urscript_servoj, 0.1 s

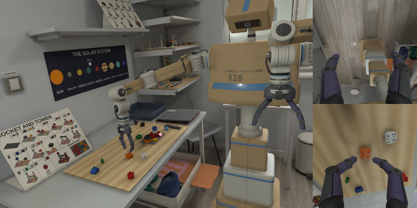R joints 63 57 -63 45 -81 -13 3, 380 -573 66, 0 0 -100, 34 94 0, 39, tips 0 -28 146, 0 27 146. L joints 114 10 -100 92 -83 23 -100, 391 120 280, 0 0 -100, 0 -100 0, 126, tips 0 75 146, 0 -74 147. Torso joints 547. Base. Camera 1194 102 591, -83 -48 -27, -47 88 -10
servoj([1.0973, 0.9880, -1.0938, 0.7789, -1.4215, -0.2262, 0.0522]) # right
rq_move(176) # right
set_thumb([0.000, -0.028, 0.146]) # right
set_index([0.000, 0.027, 0.146]) # right
servoj([1.9929, 0.1828, -1.7522, 1.5981, -1.4562, 0.3984, -1.7401]) # left
rq_move(0) # left
set_thumb([0.000, 0.075, 0.146]) # left
set_index([0.000, -0.074, 0.147]) # left
set_torso([0.547])
set_base([0.000, 0.000, 0.0000])

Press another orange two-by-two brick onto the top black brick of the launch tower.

servoj([1.0955, 0.9930, -1.0909, 0.7884, -1.4245, -0.2268, 0.0572]) # right
set_thumb([0.000, -0.027, 0.146]) # right
set_index([0.000, 0.028, 0.146]) # right
set_base([0.000, 0.000, -0.0001])
